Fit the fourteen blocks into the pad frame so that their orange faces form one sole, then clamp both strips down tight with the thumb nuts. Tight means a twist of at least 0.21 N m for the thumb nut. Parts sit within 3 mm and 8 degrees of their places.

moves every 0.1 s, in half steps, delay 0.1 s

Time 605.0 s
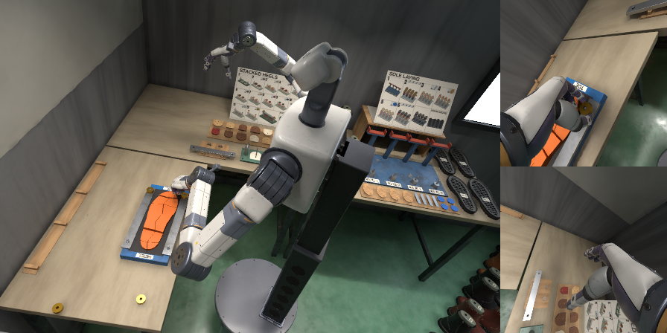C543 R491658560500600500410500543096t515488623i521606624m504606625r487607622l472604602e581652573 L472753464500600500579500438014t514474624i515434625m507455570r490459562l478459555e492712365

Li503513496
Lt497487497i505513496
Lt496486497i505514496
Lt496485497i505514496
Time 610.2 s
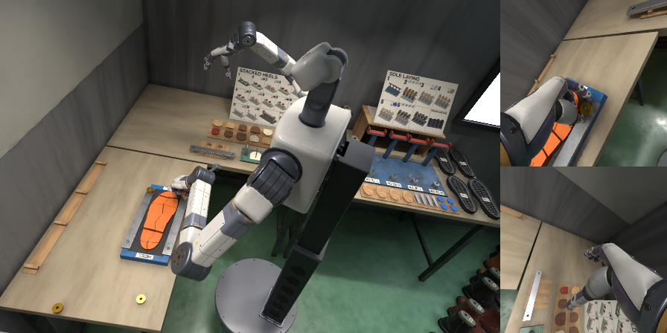C543 R491658560500600500410500543096t515488623i521606624m504606625r487607622l472604602e581652573 L472753464500600500579500438008t497470625i531438625m507455570r490459562l478459555e492712365

Lt516507500i486494500
Lt511502500i489498500
Lt506495499i495506499
Lt502488498i499512498
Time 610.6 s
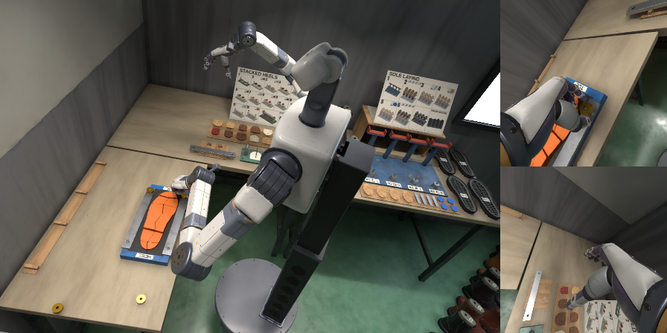C543 R491658560500600500410500543096t515488623i521606624m504606625r487607622l472604602e581652573 L472753464500600500579500438018t514477625i516432625m507455570r490459562l478459555e492712365

Lt501486497i501514497
Lt498488498i502513497
Li503512496
Lt497488497i504513496
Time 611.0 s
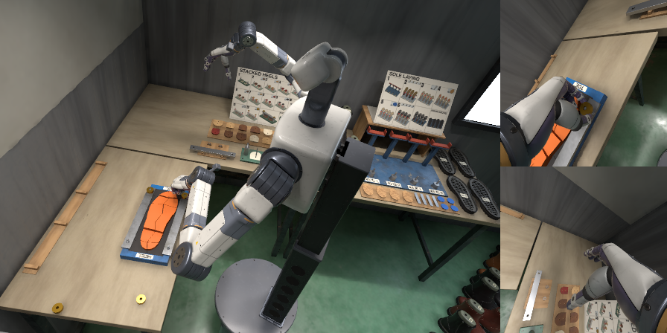C543 R491658560500600500410500543096t515488623i521606624m504606625r487607622l472604602e581652573 L472753464500600500579500438013t513473625i516435625m507455570r490459562l478459555e492712365

Lt497487497i505513496
Lt497486497i505513496
Lt497485497i503514496
Lt499484498i502515496
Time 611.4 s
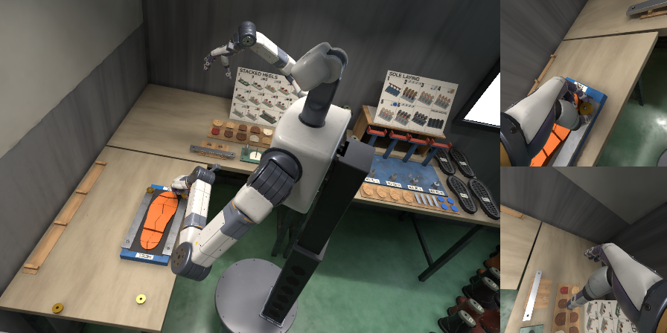C543 R491658560500600500410500543096t515488623i521606624m504606625r487607622l472604602e581652573 L472753464500600500579500438010t506471624i524437625m507455570r490459562l478459555e492712365

Lt500484498
Li499514496
Lt496499500i503501500
Lt495502500i504499500
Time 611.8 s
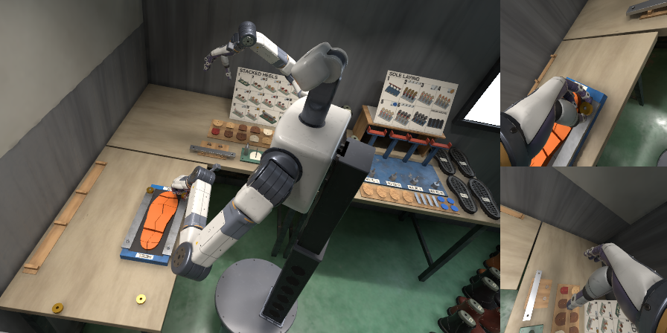C543 R491658560500600500410500543096t515488623i521606624m504606625r487607622l472604602e581652573 L472753464500600500579500438004t500467624i530441625m507455570r490459562l478459555e492712365

Lt497503500i503497500
Lt502505500i498495500
Lt510508500i491492500
Lt515508500i486493500
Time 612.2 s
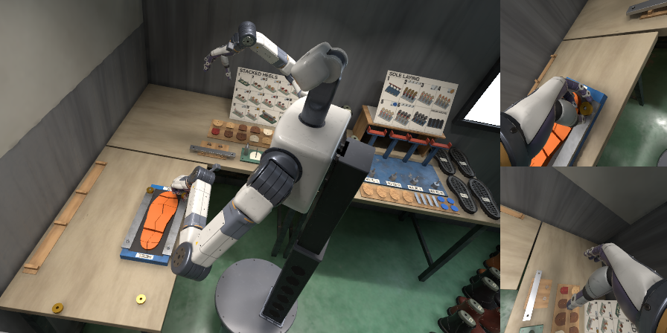C543 R491658560500600500410500543096t515488623i521606624m504606625r487607622l472604602e581652573 L472753464500600500579500438013t502473625i528435625m507455570r490459562l478459555e492712365

Lt513504500i487496500
Lt508498499i493503499
Lt503490498i498510498
Lt502486498i501514498
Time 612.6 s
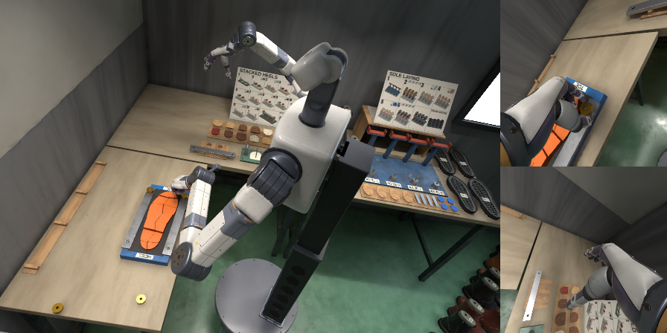C543 R491658560500600500410500543096t515488623i521606624m504606625r487607622l472604602e581652573 L472753464500600500579500438016t514475624i516433625m507455570r490459562l478459555e492712365

Lt499488498i502513497
Lt498488498
Lt497488497i503513496
Lt497487497i504513496
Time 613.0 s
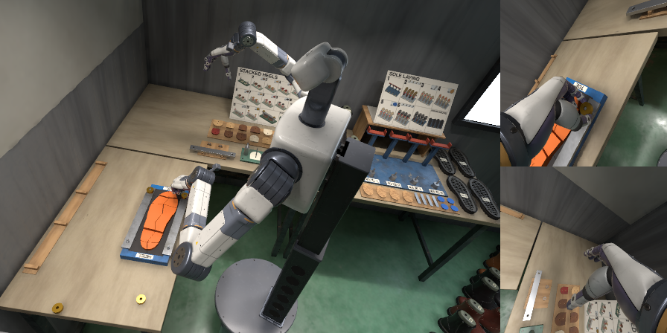C543 R491658560500600500410500543096t515488623i521606624m504606625r487607622l472604602e581652573 L472753464500600500579500438013t513473624i516435625m507455570r490459562l478459555e492712365

Lt497486497i505513496
Lt497485498i504514496
Lt498484498i503514496
Lt499484498i501515496
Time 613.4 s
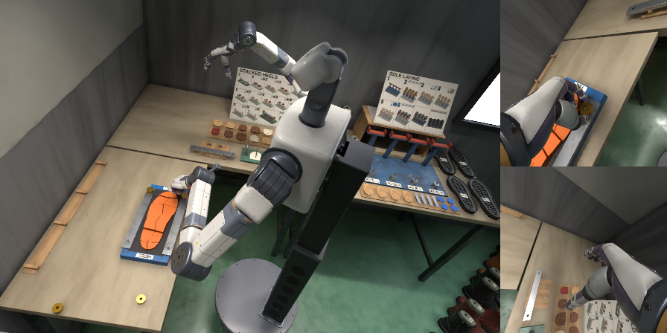C543 R491658560500600500410500543096t515488623i521606624m504606625r487607622l472604602e581652573 L472753464500600500579500438009t505471625i525438625m507455570r490459562l478459555e492712365

Lt501484498
Lt497497500i503503500
Lt496500500i504500500
Lt496501500i504499500
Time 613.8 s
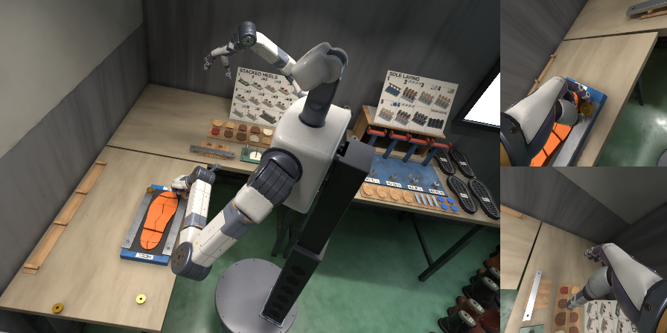C543 R491658560500600500410500543096t515488623i521606624m504606625r487607622l472604602e581652573 L472753464500600500579500438005t499468625i530440625m507455570r490459562l478459555e492712365

L500502500t500504500i500496500
Lt507507500i494493500
Lt513508500i487492500
Lt515507500i486494500
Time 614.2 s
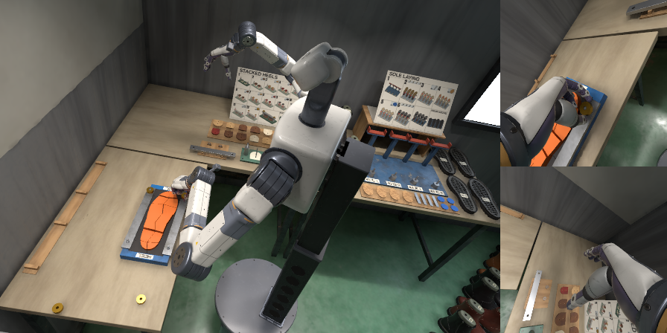C543 R491658560500600500410500543096t515488623i521606624m504606625r487607622l472604602e581652573 L472753464500600500579500438015t505474625i525433625m507455570r490459562l478459555e492712365

Lt510501499i490500499
Lt505493499i496507499
Lt502487498i500513498
Lt501487497i501513497
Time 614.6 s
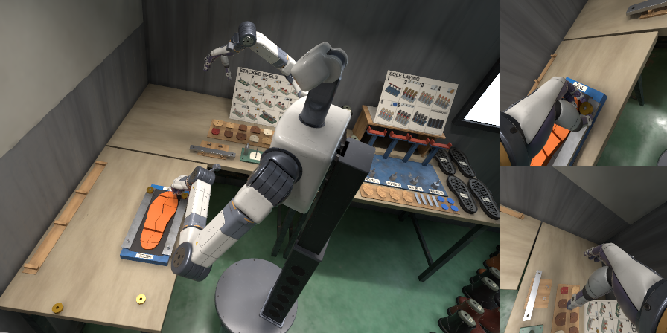C543 R491658560500600500410500543096t515488623i521606624m504606625r487607622l472604602e581652573 L472753464500600500579500438014t514474624i515434625m507455570r490459562l478459555e492712365

Lt498488498i502513497
Li503513496
Lt497487497i504513496
Lt496486497i505514496
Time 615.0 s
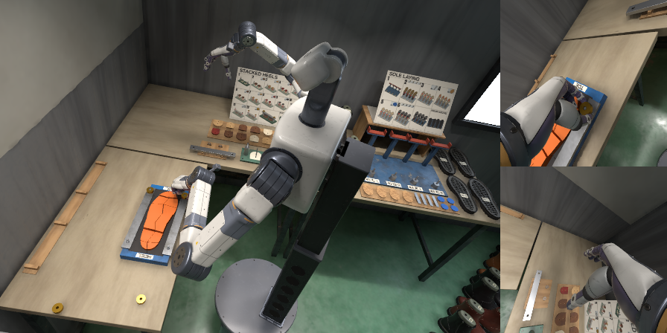C543 R491658560500600500410500543096t515488623i521606624m504606625r487607622l472604602e581652573 L472753464500600500579500438013t512473625i517435625m507455570r490459562l478459555e492712365

Lt496485497i505514496
Lt497484497i504515496
Lt499484498i502515496
Lt501484498i500515496
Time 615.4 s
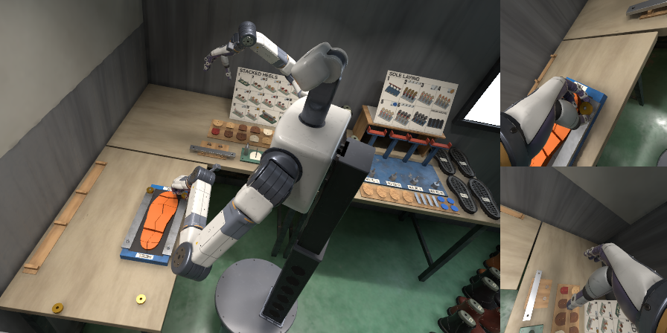C543 R491658560500600500410500543096t515488623i521606624m504606625r487607622l472604602e581652573 L472753464500600500579500438008t503470624i526438625m507455570r490459562l478459555e492712365

Li498514496
Lt496499500i503501500
Lt495501500i504499500
Lt497503500i502497500
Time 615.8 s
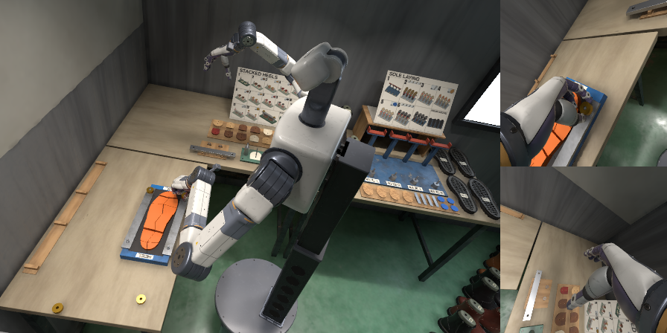C543 R491658560500600500410500543096t515488623i521606624m504606625r487607622l472604602e581652573 L472753464500600500579500438006t498469625i531440625m507455570r490459562l478459555e492712365

Lt504506500i497494500
Lt511508500i489492500
Lt515507500i485493500
Lt512503500i488498500
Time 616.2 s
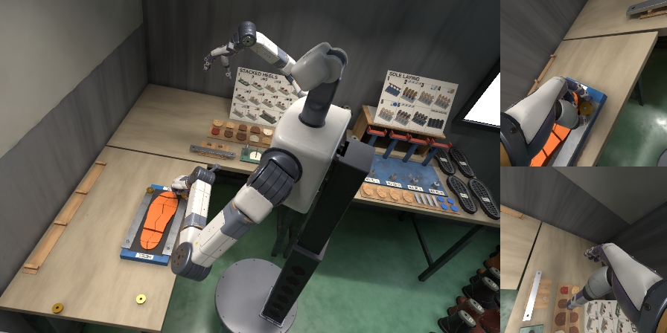C543 R491658560500600500410500543096t515488623i521606624m504606625r487607622l472604602e581652573 L472753464500600500579500438017t508476625i521432625m507455570r490459562l478459555e492712365

Lt507497499i494504499
Lt503490498i499511498
Lt502486497i502514497
Lt499487498i502514497
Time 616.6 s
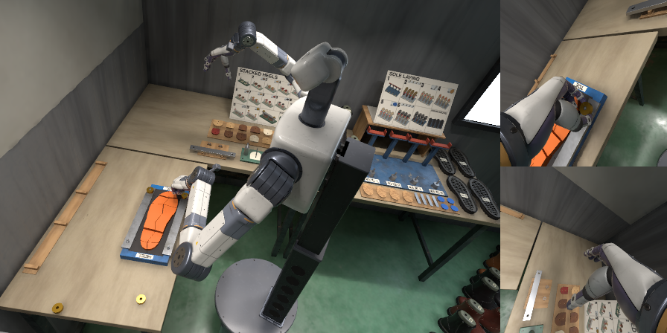C543 R491658560500600500410500543096t515488623i521606624m504606625r487607622l472604602e581652573 L472753464500600500579500438014t514474624i515434625m507455570r490459562l478459555e492712365

Lt498488498i503513497
Lt498487497i504513496
Lt497486497i504514496
Lt497486497i504514496
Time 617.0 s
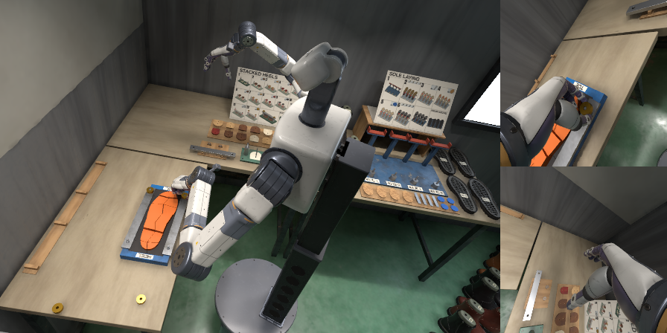C543 R491658560500600500410500543096t515488623i521606624m504606625r487607622l472604602e581652573 L472753464500600500579500438013t511473624i519435625m507455570r490459562l478459555e492712365

Lt497484498i504515496
Lt498484498i503515496
Lt500483498i501515496
Li498515496
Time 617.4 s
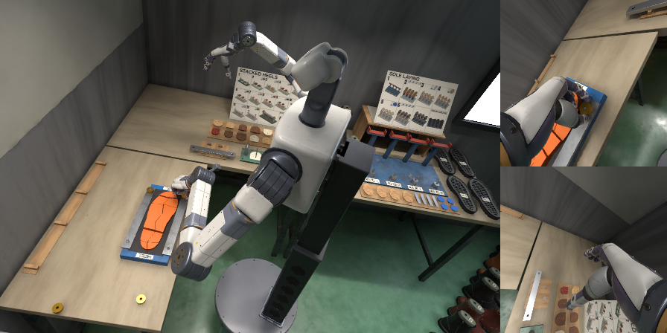C543 R491658560500600500410500543096t515488623i521606624m504606625r487607622l472604602e581652573 L472753464500600500579500438007t502469625i528439625m507455570r490459562l478459555e492712365

Lt497498500i502503500
Lt496501500i504499500
Lt496502500
Lt501504500i499495500
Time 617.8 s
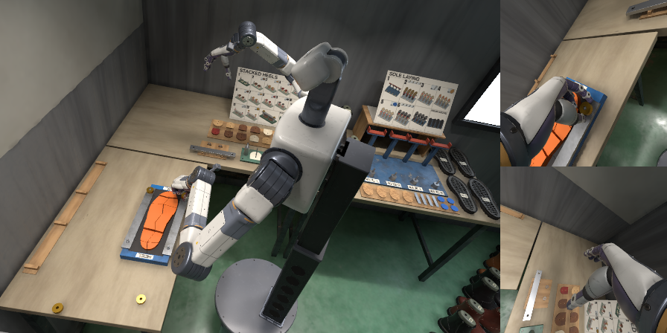C543 R491658560500600500410500543096t515488623i521606624m504606625r487607622l472604602e581652573 L472753464500600500579500438007t497469625i532440625m507455570r490459562l478459555e492712365

Lt508507500i492492500
Lt514508500i486492500
L500500500t514506499i486495499
Lt509499499i492502499
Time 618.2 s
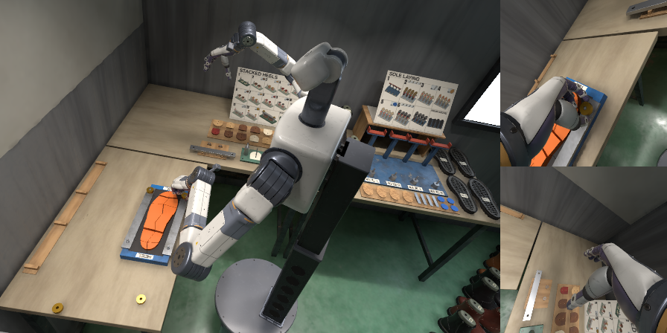C543 R491658560500600500410500543096t515488623i521606624m504606625r487607622l472604602e581652573 L472753464500600500579500438019t511477625i518431625m507455570r490459562l478459555e492712365

Lt504492498i497509498
Lt502487498i501513498
Lt499487498i502514497
Lt498487498
Lt498487497i503513496
Lt498486497i504514496
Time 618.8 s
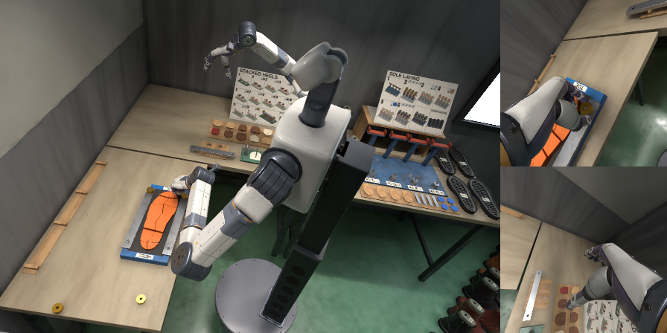C543 R491658560500600500410500543096t515488623i521606624m504606625r487607622l472604602e581652573 L472753464500600500578500438014t513474625i516434625m507455570r490459562l478459555e492712365

Lt497486497i505514496
Lt496484497i504515496
Lt497484498i503515496
Lt499483498i501516496
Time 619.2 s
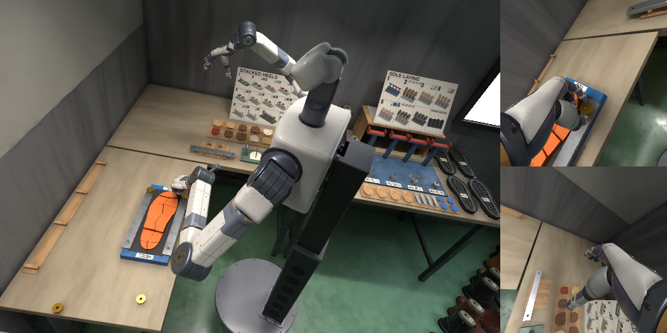C543 R491658560500600500410500543096t515488623i521606624m504606625r487607622l472604602e581652573 L472753464500600500579500438011t506472624i524436625m507455570r490459562l478459555e492712365

hold
Lt497497500i502503500
Lt496500500i503500500
Lt496502500i504499500
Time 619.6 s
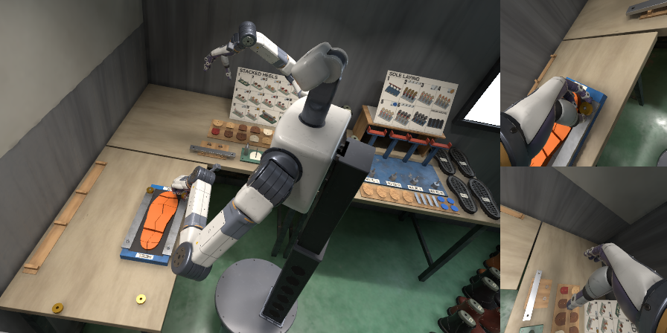C543 R491658560500600500410500543096t515488623i521606624m504606625r487607622l472604602e581652573 L472753464500600500579500438005t500468624i529440626m507455570r490459562l478459555e492712365

Lt499503500i501497500
Lt505506500i495494500
Lt512508500i488492500
Lt515507500i486494500
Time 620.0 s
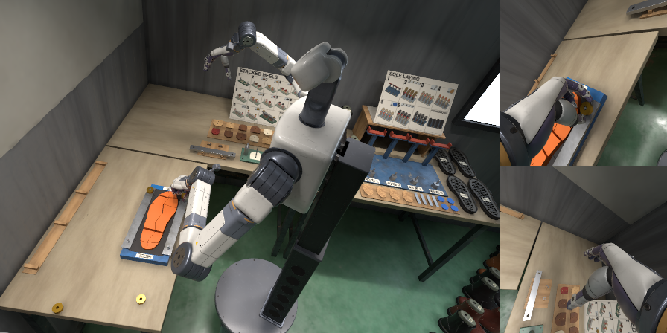C543 R491658560500600500410500543096t515488623i521606624m504606625r487607622l472604602e581652573 L472753464500600500579500438012t501472625i528435625m507455570r490459562l478459555e492712365

Lt512503499i490499499
Lt506495499i495506499
Lt503488498i500512498
Lt501486498i501514497
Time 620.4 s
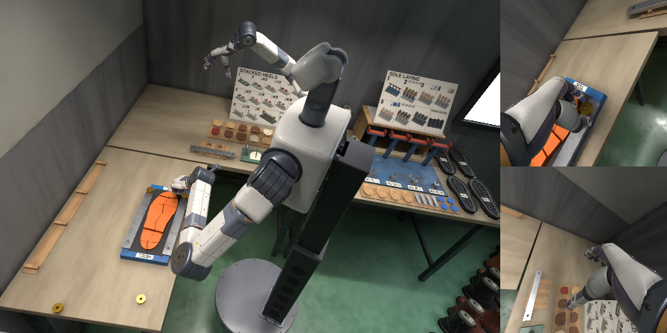C543 R491658560500600500410500543096t515488623i521606624m504606625r487607622l472604602e581652573 L472753464500600500579500438015t515475624i515434625m507455570r490459562l478459555e492712365

Lt498488498i502513497
Lt497488498i503513497
Lt497487497i504513496
Lt497486497i504514496
